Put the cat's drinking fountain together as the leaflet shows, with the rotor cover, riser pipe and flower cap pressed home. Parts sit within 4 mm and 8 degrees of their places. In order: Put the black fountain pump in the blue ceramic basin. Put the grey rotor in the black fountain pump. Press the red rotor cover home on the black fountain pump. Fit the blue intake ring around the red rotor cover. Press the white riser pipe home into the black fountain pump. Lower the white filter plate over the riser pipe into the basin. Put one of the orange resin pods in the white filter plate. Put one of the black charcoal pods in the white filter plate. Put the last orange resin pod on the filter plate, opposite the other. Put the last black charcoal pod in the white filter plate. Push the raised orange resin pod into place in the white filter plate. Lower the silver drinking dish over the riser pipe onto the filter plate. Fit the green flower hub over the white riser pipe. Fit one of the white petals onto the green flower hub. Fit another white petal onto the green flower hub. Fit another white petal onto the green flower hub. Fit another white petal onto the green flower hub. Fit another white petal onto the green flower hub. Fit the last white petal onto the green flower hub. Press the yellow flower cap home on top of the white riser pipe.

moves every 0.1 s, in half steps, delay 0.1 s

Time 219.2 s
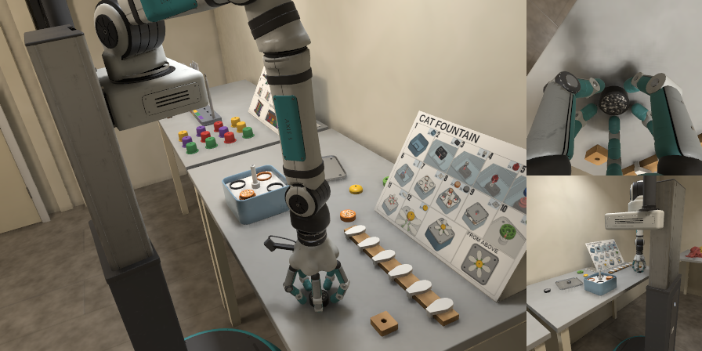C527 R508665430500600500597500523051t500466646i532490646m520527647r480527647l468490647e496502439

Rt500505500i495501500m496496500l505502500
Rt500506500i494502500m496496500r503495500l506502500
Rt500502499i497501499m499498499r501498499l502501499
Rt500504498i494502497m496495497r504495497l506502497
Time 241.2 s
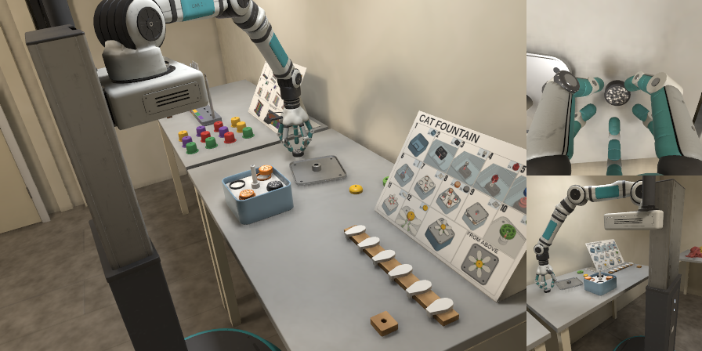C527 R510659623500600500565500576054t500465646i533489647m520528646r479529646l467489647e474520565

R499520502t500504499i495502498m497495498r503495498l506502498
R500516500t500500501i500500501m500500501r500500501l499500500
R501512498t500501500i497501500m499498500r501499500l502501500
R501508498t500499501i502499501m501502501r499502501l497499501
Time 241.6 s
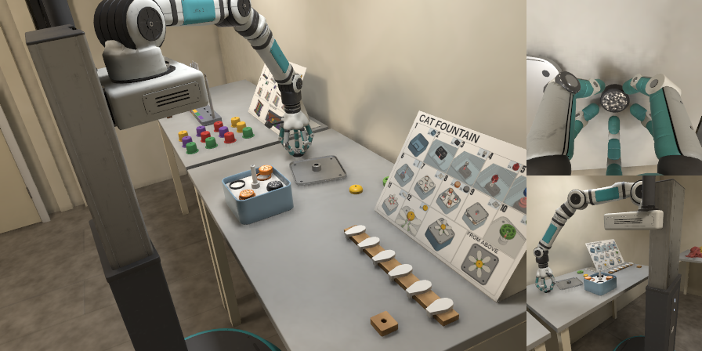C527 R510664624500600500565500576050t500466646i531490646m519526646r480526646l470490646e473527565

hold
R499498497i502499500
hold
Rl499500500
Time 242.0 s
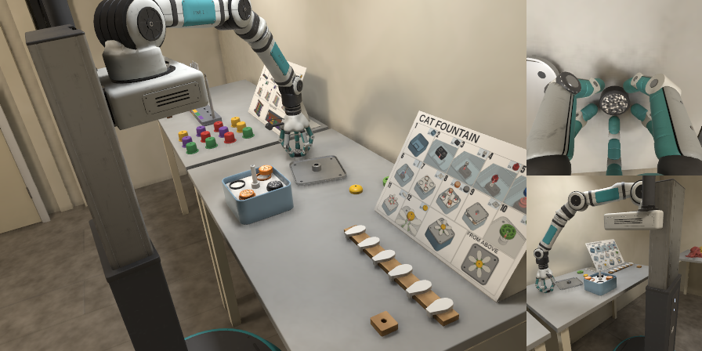C527 R510665624500600500565500576052t500466647i532490646m520527646r480527646l468490646e473527565

Rt500502500i498500500m499499500r501499500l501500500
Rt500506500i496501500m497496500r502497500l504501500
Ri496501500
Rt500506500i496502500m497496500r503497500l504502500
Rt500504500i496502500m497496500r503497500l504502500
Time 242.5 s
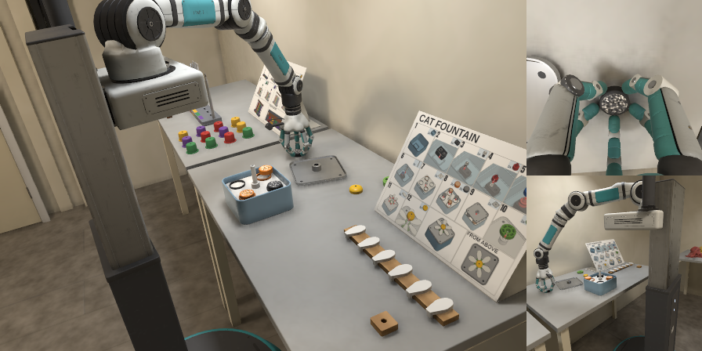C527 R510665624500600500565500576043t500472647i528491646m517524646r482525646l471491646e473527565

Ri496502500r502496500l504502500
Rt500502499i499500499m499499499r500499499l501500499
Rt500506497i495501497m496494497r503495497l506502497
Rt500510496i490503495m493490494r507491495l511503495
Rt500511495i488504494m491488493r508489494l513504494
Ri489504496
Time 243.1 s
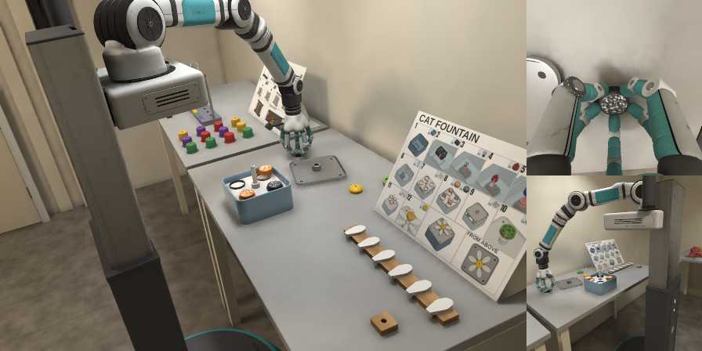C527 R510665624500600500565500576039t500474647i525492645m516523646r483523646l473492646e473527565

R499494497
R499476497
R497456495
R488436484
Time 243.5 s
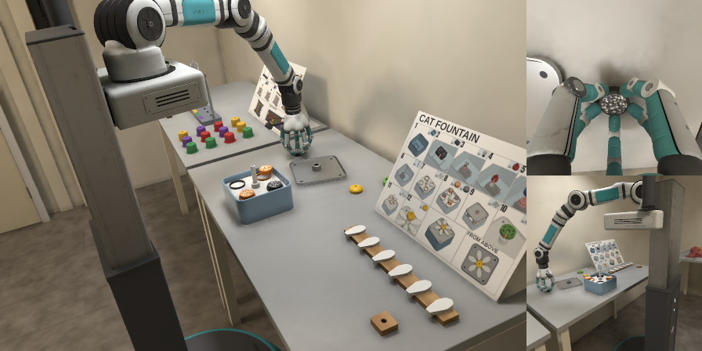C527 R510663624500600500565500576038t500474646i524492646m516522646r484523646l474492646e473525565

R478424470
R466426455
R455438444
R449450437
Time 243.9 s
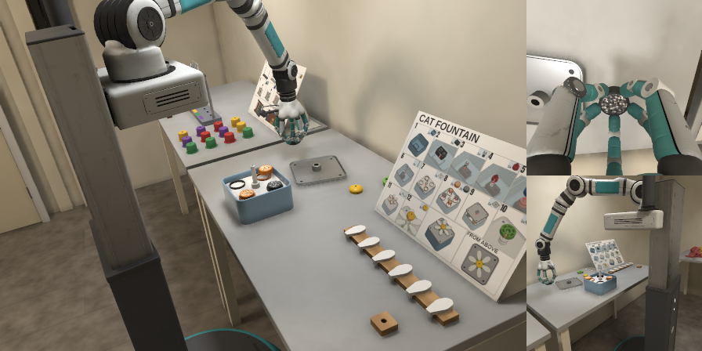C527 R506649619500600501565499576038t500474646i524492646m516522646r484523646l474492646e472506565

R446458434
R442470431
R439480428
R439488430
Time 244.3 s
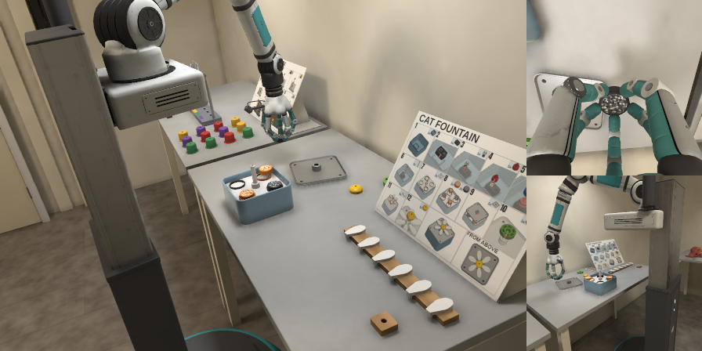C527 R494640605500600501565499576038t500474646i524492646m516522646r484523646l474492646e468488561

R438494432
R437496429
R435496429
R437496427
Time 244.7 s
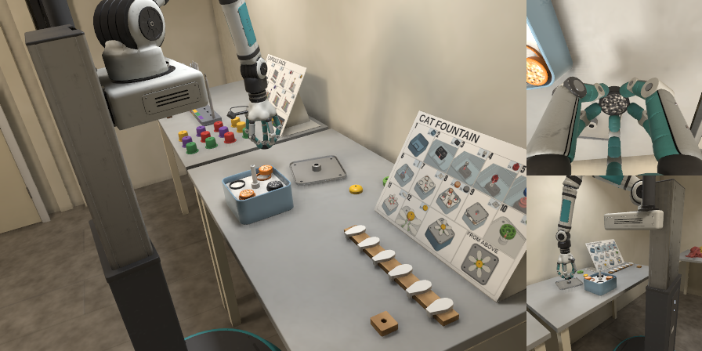C527 R479638588500600500565500576038t500474646i524492646m516522646r484523646l474492646e463478559

R439496428
R439496428
R440496426
R447496422
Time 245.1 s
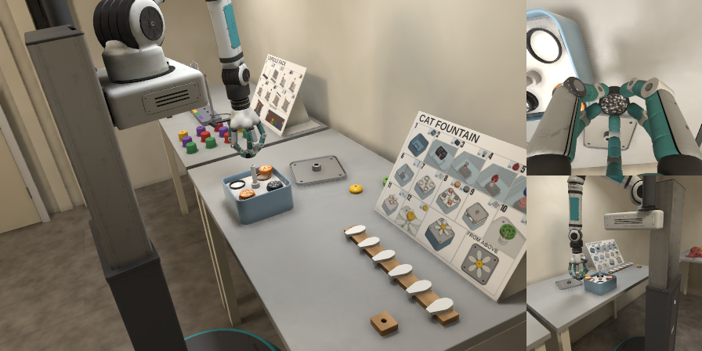C527 R466638573500600500565500576038t500474646i524492646m516522646r484523646l474492646e458474558

R459498418
R478502417i491505495
R493504424
R499506437
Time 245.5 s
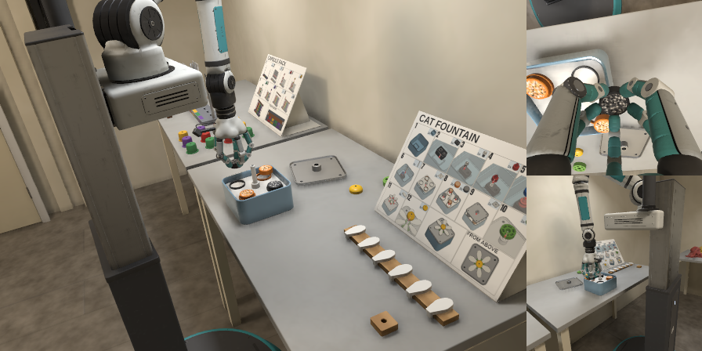C527 R458638558500600500565500576038t500474646i524492646m516522646r484523646l474492646e459473558

R501508450
R502512467
R500518481
R499518491
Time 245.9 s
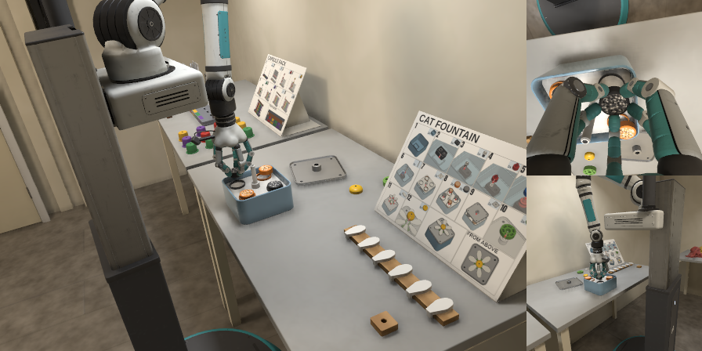C527 R459641547500600500565500576038t500474646i524493645m516522646r484523646l474492646e466478557

R501514496
hold
hold
R499498497
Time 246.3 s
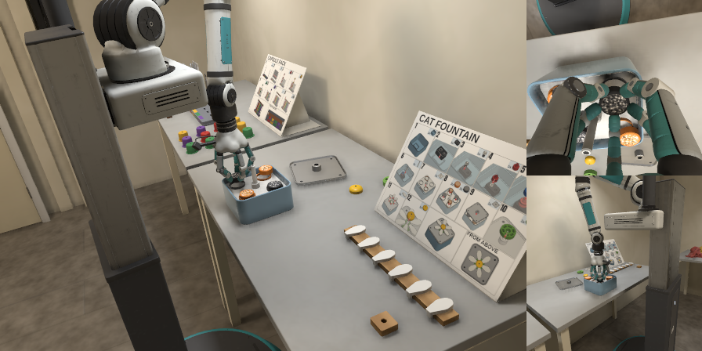C527 R459643546500600500565500576038t500474646i524493645m516522646r484523646l474492646e467480558

hold
R499500497
R499506497
R497510497
R497512497
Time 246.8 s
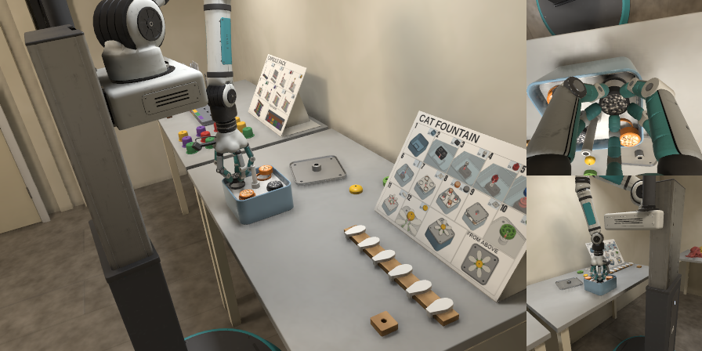C527 R459644546500600500565500576038t500474646i524493645m516522646r484523646l474492646e467481559

R497512497
R497510497
R499508497
R501504498
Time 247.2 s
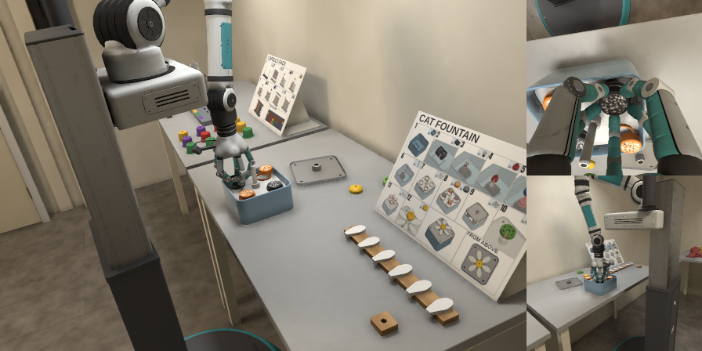C527 R458647546500600500565500576038t500474646i524493645m516522646r484523646l474492646e467484560

R501502498
hold
R499500497
hold
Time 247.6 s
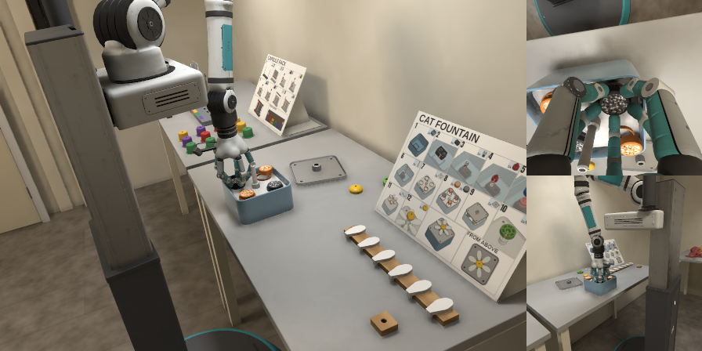C527 R458648546500600500565500576038t500474646i524493645m516522646r484523646l474492646e467485560

hold
Rt500507497i493503497m493491495r506492496l509503496
Rt500502499i498501499m498497499r502497499l503501499
Rt500499500i501500500m500501500r500501500l499500500
hold
Rt500499500i501500500m500501500r500501500
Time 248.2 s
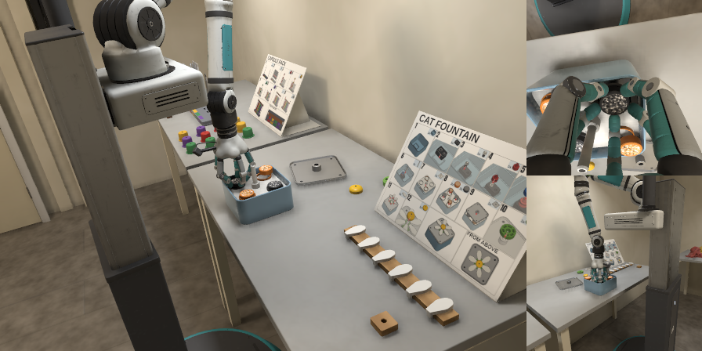C527 R458648546500600500565500576041t500473646i526492646m517524646r483525646l472492646e467485560

Rm501500500r499500500l499500500
Rt500497500i503499500m502502500r498502500l497499500
Rt500497500
Rt500496500i503499500
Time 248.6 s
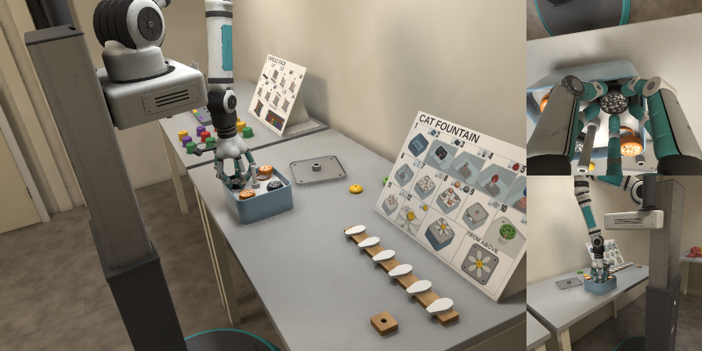C527 R458648546500600500565500576045t500471647i527492646m518525646r482525646l471491646e467485560

Rt500497500i503499500l499499500
Rt500497500m501501500
Rt500497500r500499500
R499496497t500496501
R497488497
R497478497
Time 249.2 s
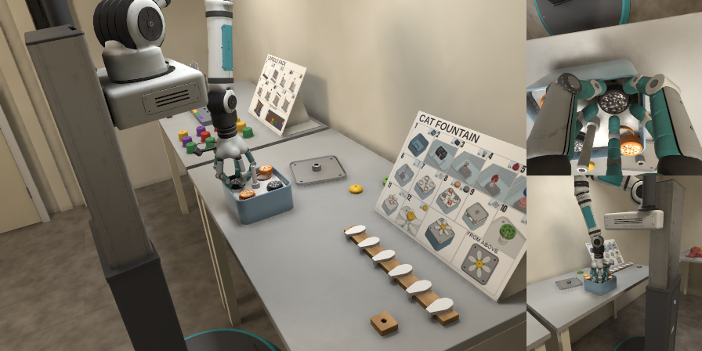C527 R459647546500600500565500576048t500468646i531491646m519526646r481526646l469490646e467484560

R499468497
R499460497t500501500r500501500
R501458498
R501464498i500499501
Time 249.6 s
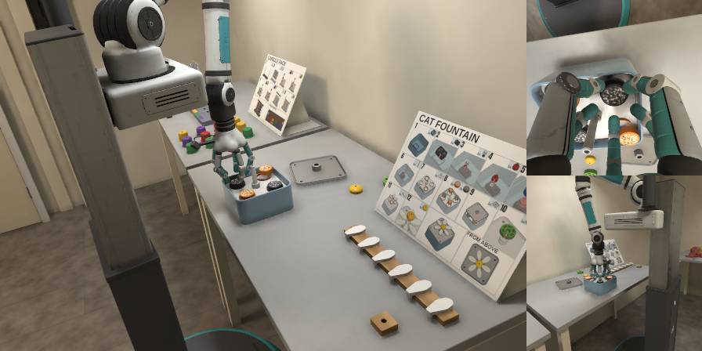C527 R458641546500600500565500576050t500466647i531491646m519526646r481526646l469490646e465478557

R501478498
hold
R499498497
hold
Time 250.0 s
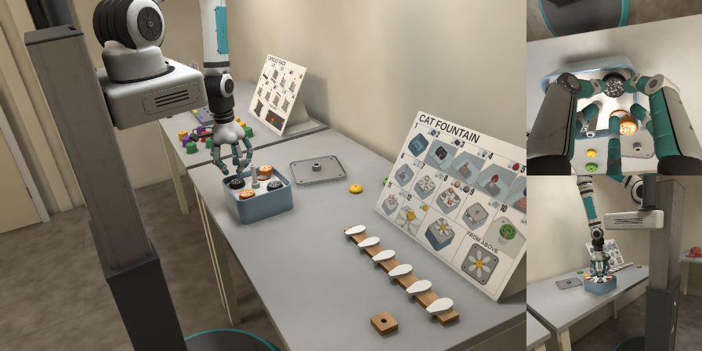C527 R458636546500600500565500576049t500467647i531490647m519526646r481527646l469490646e464473555

R501498498t500502500i498501500m500499501r500499501
R503494509500502500500t500505500i495502500m498496501r502496501l504501501
R508488521500506500500t500508500i492503500m495493500r504494500l507502501
R519484533500512500500t500510500i490504500m494491500r506492500l510503501
R531484541500518500500t500511500i489504500m493491500r507491500l511504500
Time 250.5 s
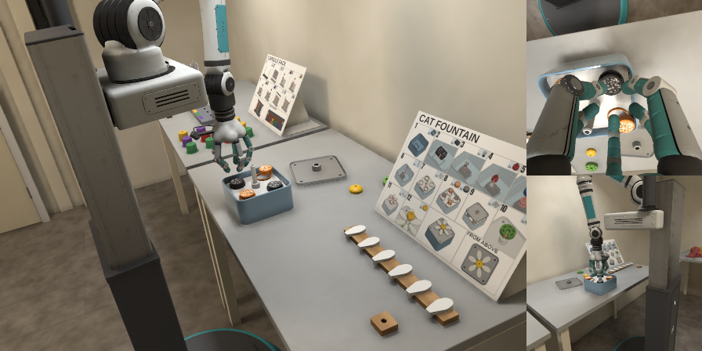C527 R459635549500600500566500575042t500472647i527491647m517523647r482524647l472491647e463471554

R545490536500520500500t500511500i488504500m493491500r507490500l512504500
R554496528500520500500t500511500m493491499r507490499l512504499
R558500523500520500500t500505500i494502499m496494499r504495499l507502499
R558504521500520500500t500503500m498497499r503497499
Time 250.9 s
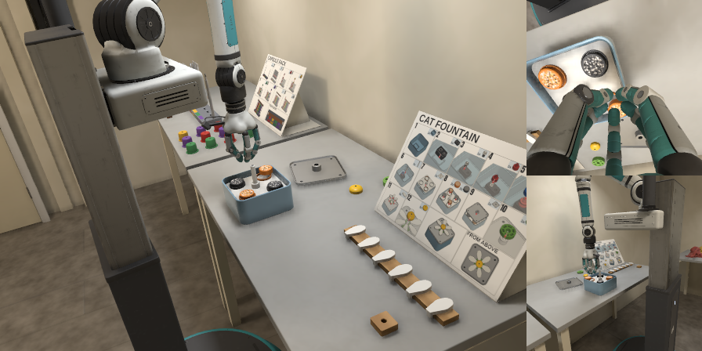C527 R469633557500600500576500565015t500486647i515495648m509513647r490513647l485495648e465469551

R552512515501518498500t500504498i493502497m496495497r504495497l506502497
R542522507503514499500t500502500i498501500m499498500r501499500l502501500
R525528500500508500500t500502499i497501499m499498499r501498499l503501499
R512526495500504500500t500505497i493502496m496494496r504494496l508502496
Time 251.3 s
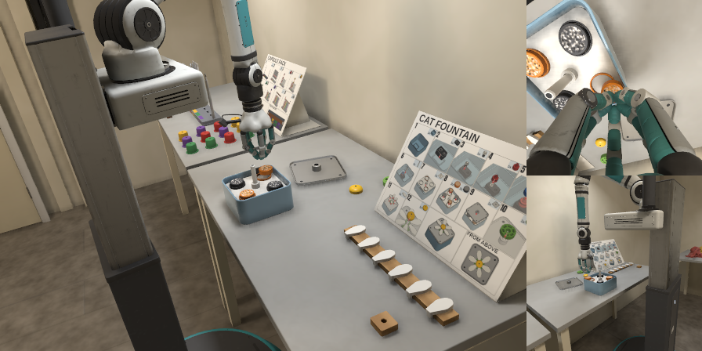C527 R481637561500600500585500553008t500489647i512496647m507510647r493510647l488497647e473475550

R502522492t500501500i498500500m499499500r501498500l502500500
R500518494i499500500l501500500
hold
R499502496t500501499
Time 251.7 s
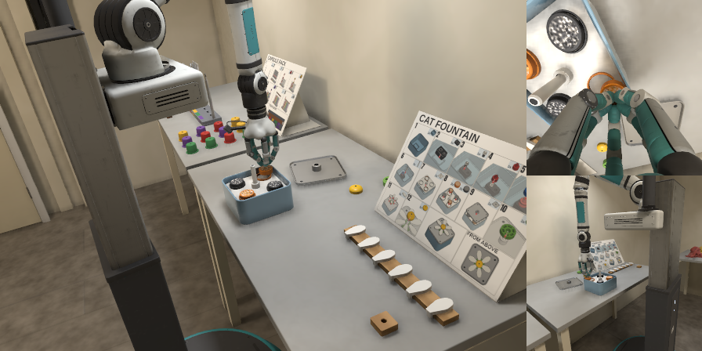C527 R482642560500600500585500552008t500489647i512496648m507510647r493510647l489496648e475478551

hold
hold
R499504496
R500510494
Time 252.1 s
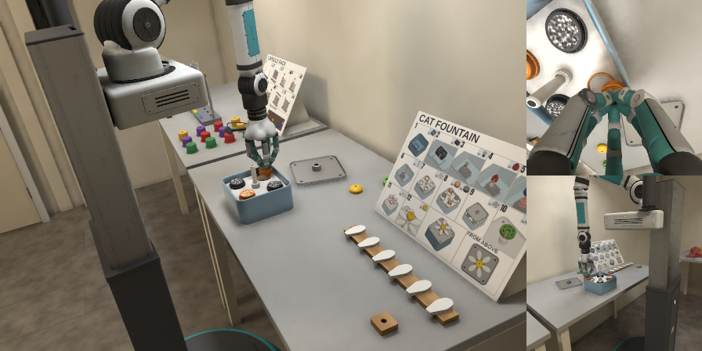C527 R482642560500600500585500553008t500488647i512496648m507510648r493510647l489496648e475478551

R500512494
R499510496
R499508497m499499499
R499510497
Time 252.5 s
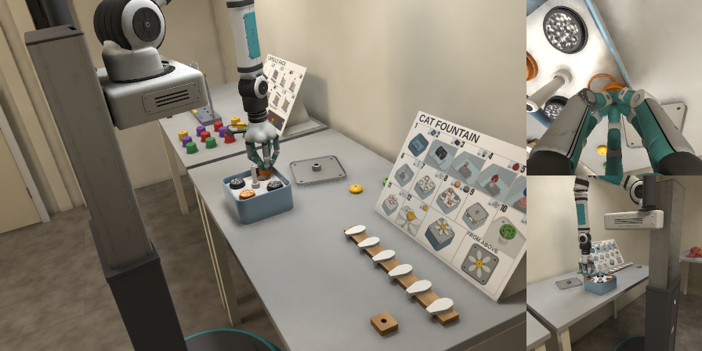C527 R482644559500600500585500553007t500488647i511496647m507509647r493510647l489496647e476480552

R497510495i498501499l502501499
R497510491r501499499
R494510487i498501499
R490510484r501498499
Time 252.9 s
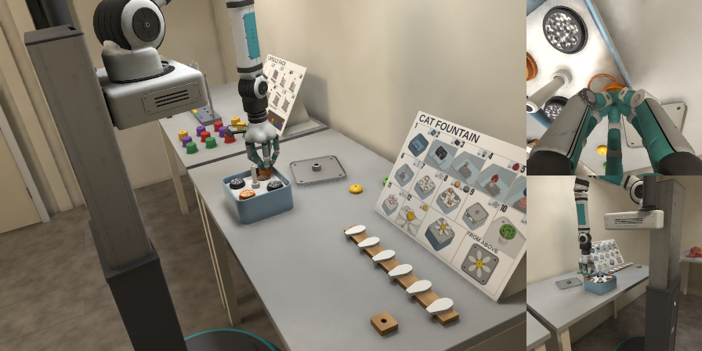C527 R482644559500600500585500552007t500489647i511497647m507509647r493510647l489497647e476480551

R489510482i498500499
R490510480i498500499
R491510482m499498500r500499500
R492510485l501500500
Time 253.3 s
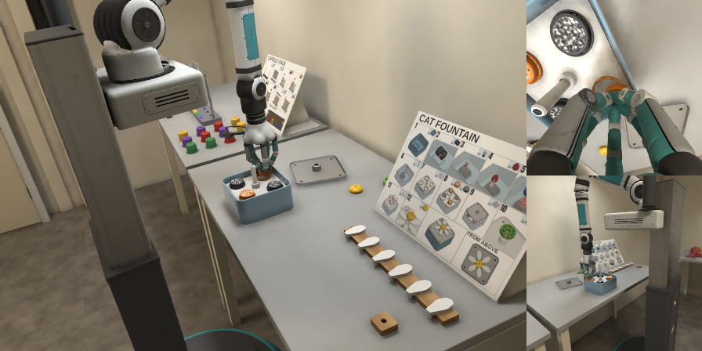C527 R480644556501600500585499553006t500489647i511497646m506509646r494509647l490497647e476480551

R492510485r500499500
R492512485r501499500l501500499
Ri499501500
hold
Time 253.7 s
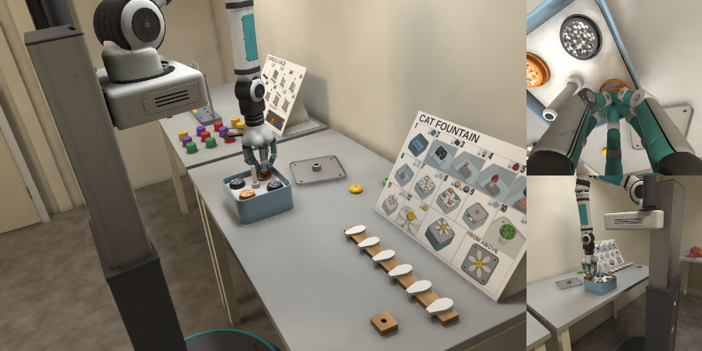C527 R479645554500600500585500553005t500488647i510496646m505507646r493508646l489496647e477481551

Ri499502500m501501501r502500500
R499508496
Rr503500500
R499508497
Rt500500499i501502500m503503501r502502500l500501499
R500502500t500496500i505501500m505507501r499506500l496500500
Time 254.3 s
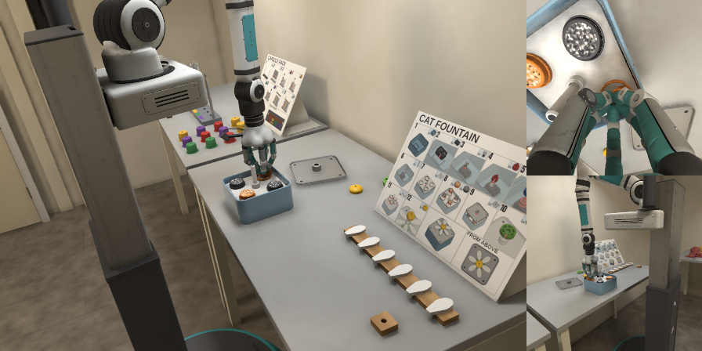C527 R479645554500600500585500553005t500488647i510496647m506508646r493508647l488495647e477481551

R502496501t500493500i510499500m508511501r496510500l493499500
R502488501t500490500i512497500m510513501r494510500l491497500
R501482498t500489500i515495500m511516501r491512500l489496500
R499480497t500489500i512495500m508511500r492510500l489496500
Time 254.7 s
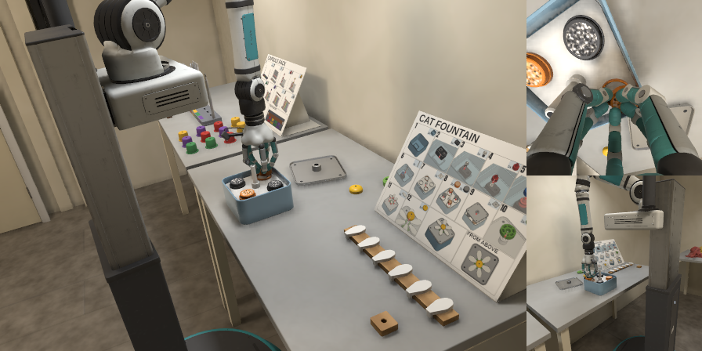C527 R479644554500600500585500553022t500481647i518495646m512516646r490516646l483495647e476480551

R499480497t500489500i510496500m505507500r492509500l488496500
R499484497t500489500i509496501m504506500r493508501l489496500
R499488497t500492500i507497500m503504500r495506500l491497500
hold
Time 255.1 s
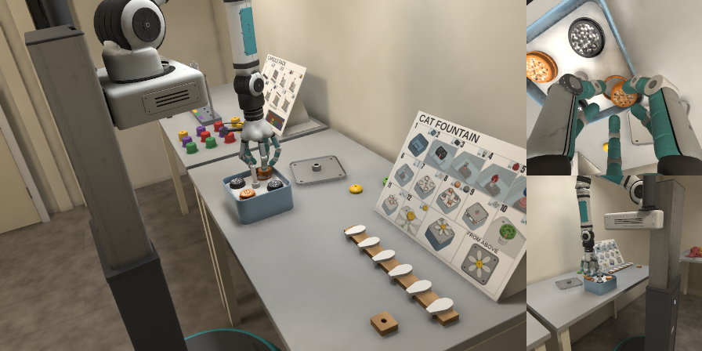C527 R479640555500600500585500553050t500467647i531490646m520527647r481527646l469490647e475476549

hold
Ri501500500l499500500
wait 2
Rm502503500
hold
Rm502503500
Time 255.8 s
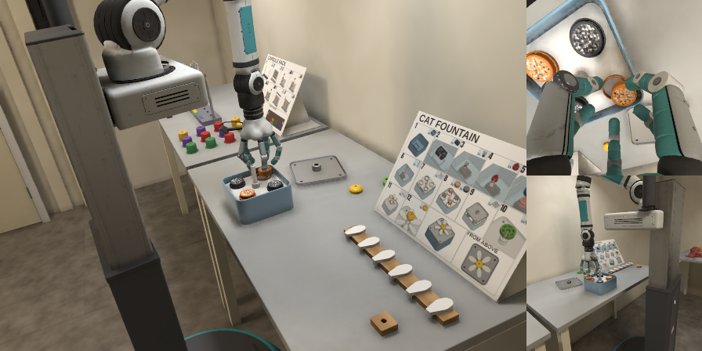C527 R479640554500600500585500553060t500463647i535488646m523532647r478530646l464488647e475475549

Rm502503500
Rm503503500
Rm503503500
Rm503503500
Rm502503500
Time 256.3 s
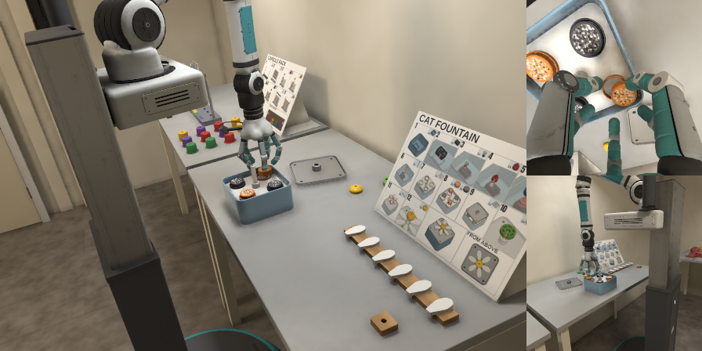C527 R479640554500600500585500553064t500463647i535488646m527537647r478530646l464488647e475475549

Rm501502500
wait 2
R499508496
R500516494
R500520494
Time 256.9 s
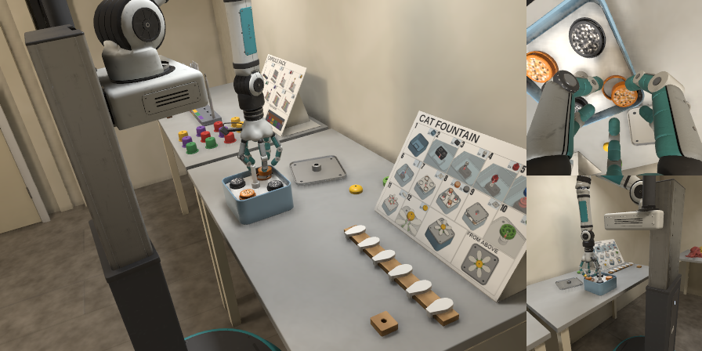C527 R479641554500600500585500553065t500463647i535488646m528538647r478530646l464488647e475476549

R499516496
R497512495
R497508495
R498506493
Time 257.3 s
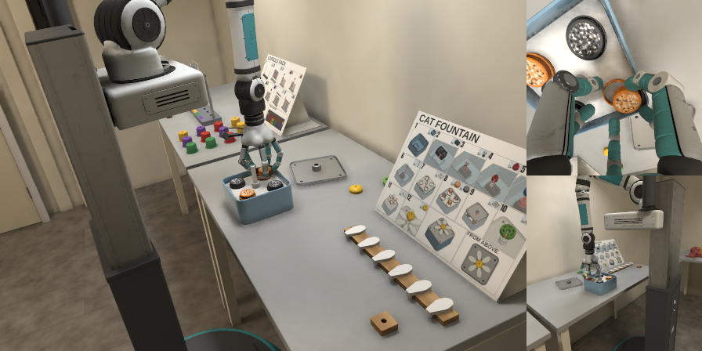C527 R479645554500600500585500553065t500463647i535488646m528538647r478530646l464488647e477480550

R497506491
R495506490
R494506487
R494504487m499498500
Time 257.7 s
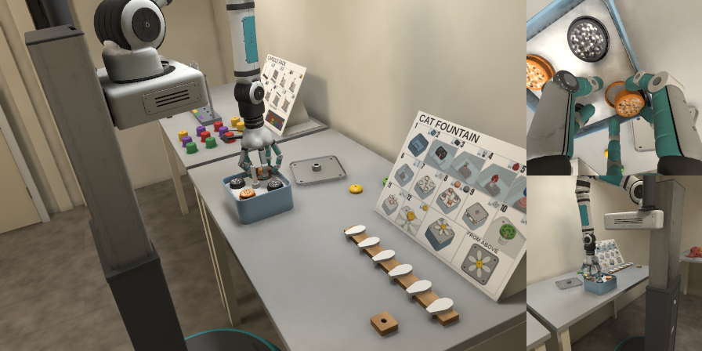C527 R479646552500600500585500553067t500463647i535488646m529540647r478530646l464488647e478482551

R495502488m498497500
R493502489m498497500
R493504489
hold
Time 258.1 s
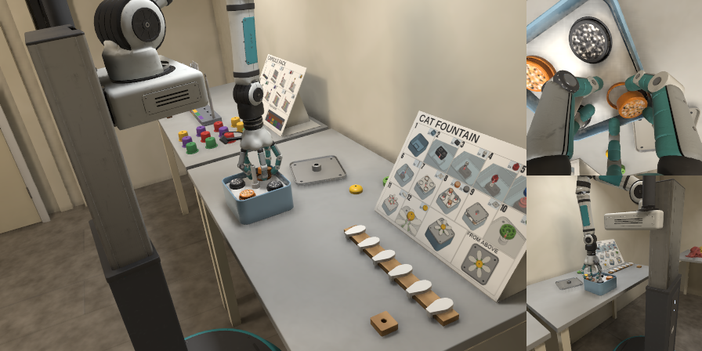C527 R478646551501600501585499552069t500463647i535488646m531544647r478530646l464488647e478482551

hold
hold
Rm498496500
hold
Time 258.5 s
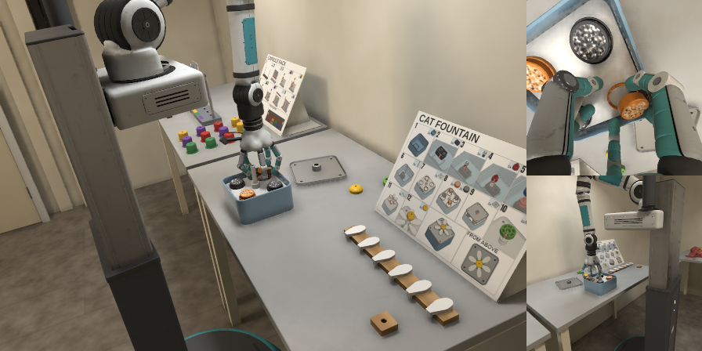C527 R478646551501600501585499552070t500463647i535488646m532545647r478530646l464488647e478482551

R499500497
R501498503
R503498505
R502496507m498497500
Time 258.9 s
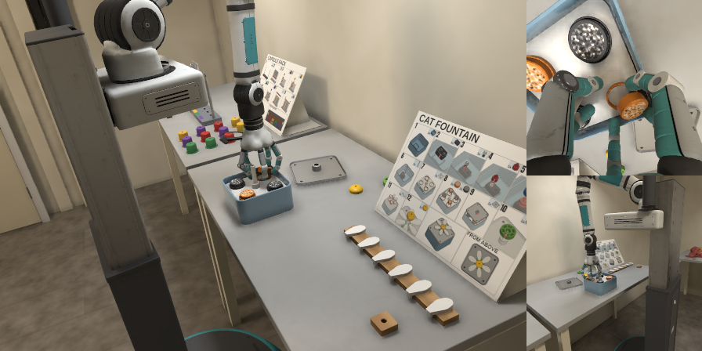C527 R479646552500600500585500553069t500463647i535488646m531543647r478530646l464488647e478482551

R503492505
R503488505m499498500
R501486503
R500486500
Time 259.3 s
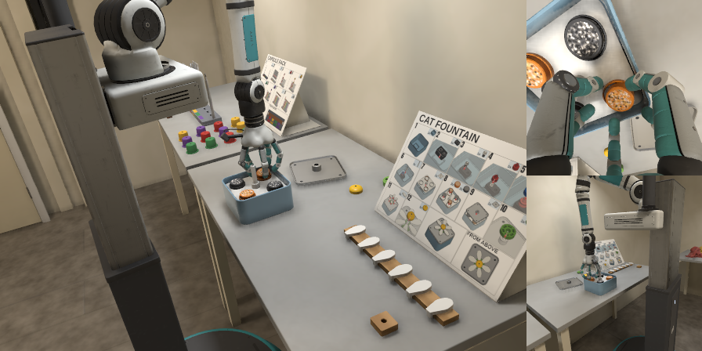C527 R479645553500600500585500553067t500463647i535488646m529541647r478530646l464488647e477481551

R498488499
R499490497
R499494497
hold
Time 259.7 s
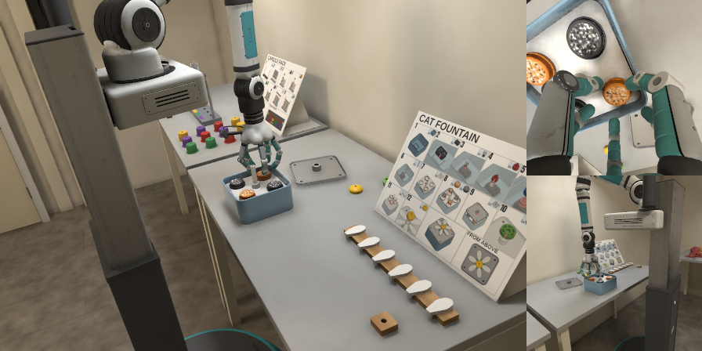C527 R479643554500600500585500553067t500463647i535488646m529541647r478530646l464488647e476478550

hold
Ri498501501m504505501r502498501
hold
Ri498501500m504505500r501498500
Rm504505500
Rm504505500
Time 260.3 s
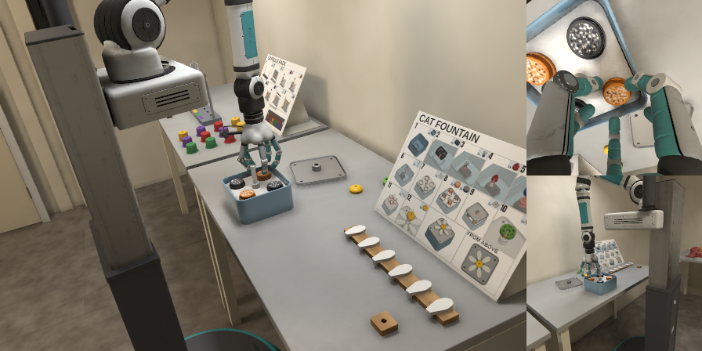C527 R479643554500600500585500553069t500463647i534489647m533545648r479529647l464488647e476478550

Rm504505500
Rm504505500
Rm504505500
Rm503504500
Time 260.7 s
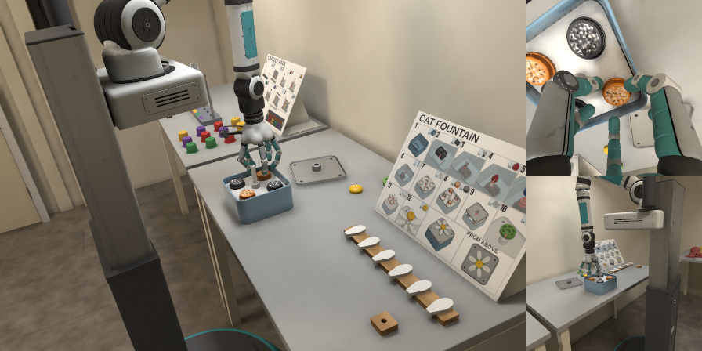C527 R479643554500600500585500553075t500463647i533489647m538552648r479528647l464488647e476478550

Rm502504500
Rm502503500
hold
R501496498t500502500i499500500m501501499l502501500
R504482501t500503500m499498499l503501500
R510466507500504500500m496495499
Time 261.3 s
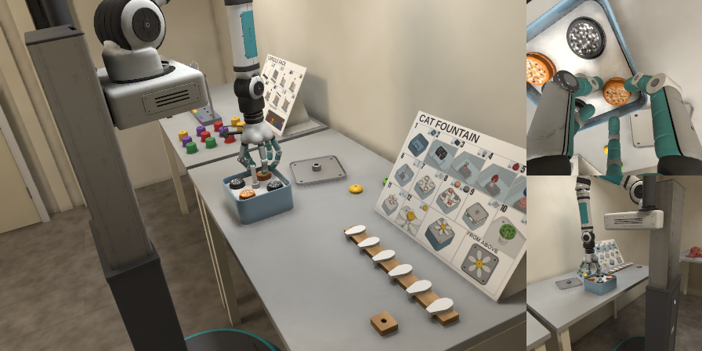C527 R479642554500600500585500553078t500463647i533489647m541556648r479528647l464488647e476478550

R532466525500512500500m495493499
R555476543500520500500m494491500
R568486551500524500500m493491500
R572494551500526500500m493491500
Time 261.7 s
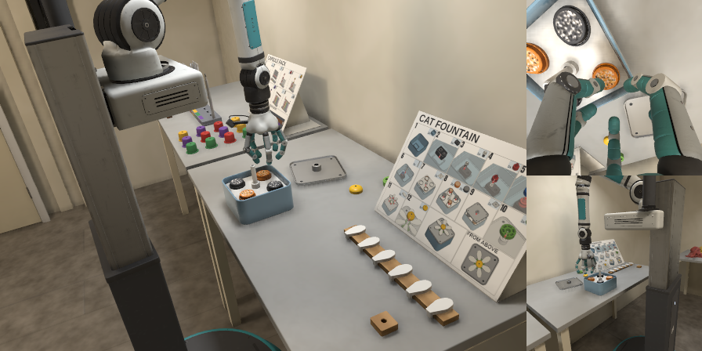C527 R486636559500600500589500545071t500466647i532489647m536549646r479528647l467489647e475473547

R573504549500528500500m493491500
R571512546501530498500m493490500
R570518544501532498500m493490500
R569518541503532499500m493490500
